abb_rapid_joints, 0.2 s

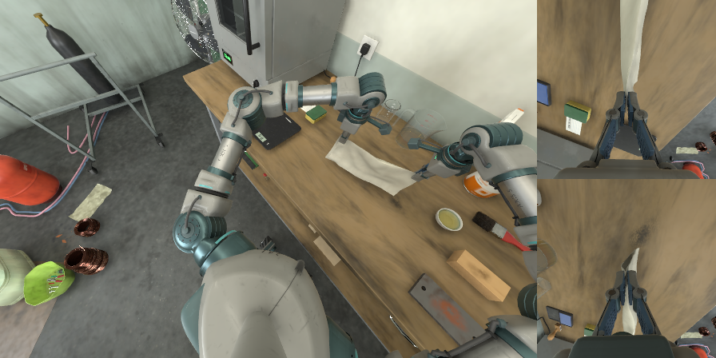R joints 119 24 -106 72 -73 85 -52, 620 -140 1068, 16 2 -99, -98 -12 -16, 3. L joints 113 26 -92 79 -83 94 -30, 591 124 1072, 17 2 -99, -98 -12 -17, 3. Torso joints 305. Base. Camera 84 42 1589, 34 31 -89, 66 -75 0
T_ROB_R: MoveAbsJ [119.5,24.1,-106.1,71.5,-72.8,85.0,-52.0], vmax, fine, tool0;
T_ROB_R: g_MoveTo 2.5;
T_ROB_L: MoveAbsJ [113.0,25.9,-92.3,79.1,-83.3,93.9,-30.2], vmax, fine, tool0;
T_ROB_L: g_MoveTo 3.1;
Set_torso [304.9];
Set_base [0.0,0.0,0.0];

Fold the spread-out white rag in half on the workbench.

T_ROB_R: MoveAbsJ [119.7,23.4,-105.8,70.1,-73.5,84.4,-52.6], vmax, fine, tool0;
T_ROB_R: g_MoveTo 0.0;
T_ROB_L: MoveAbsJ [113.5,25.9,-92.3,78.6,-84.3,93.4,-30.8], vmax, fine, tool0;
T_ROB_L: g_MoveTo 6.0;
Set_base [0.0,0.1,0.0];
